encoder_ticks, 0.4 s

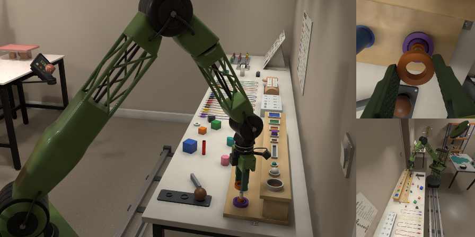R joints 19 36 114 0 31 8, 735 -229 91, 0 0 -100, -45 -89 0, 44. Torso joints 550. Base. Camera -154 -983 826, 58 72 -38, 78 -63 0
2261,2453,3343,2051,2397,2140,44,550,0,0,2048

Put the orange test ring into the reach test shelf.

2264,2457,3345,2045,2391,2142,37,550,0,0,2048
